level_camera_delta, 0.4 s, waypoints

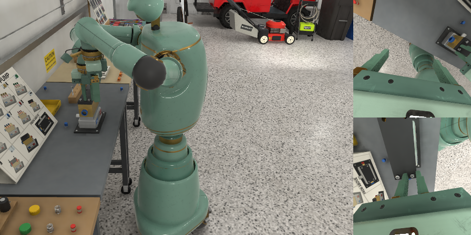R -350 559 1152, 0 100 0, 99 0 16, 20. L -268 445 968, 0 100 0, -30 0 95, 110. Base. Camera 1567, 2 49 87, 100 -4 0

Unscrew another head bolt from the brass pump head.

R500502500 L500500500 B500500500
